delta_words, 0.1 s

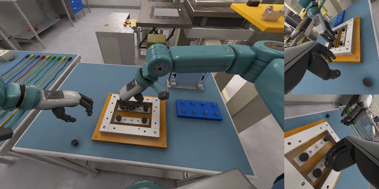R -33 393 270, 13 99 7, -99 13 -6, 12, tips 15 33 124, 24 60 125, 7 61 126. L -213 356 206, 4 100 4, -83 5 -56, 36, tips 15 -21 124, 24 -72 126, 6 -72 125. Base. Head -14 50. Camera 445, 0 77 64, 100 0 0

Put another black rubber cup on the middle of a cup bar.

R right 1 down 4 away 1 close 12t500504499i500498499m500498499 L right 0t500500500i500499500m500501500 B500500500
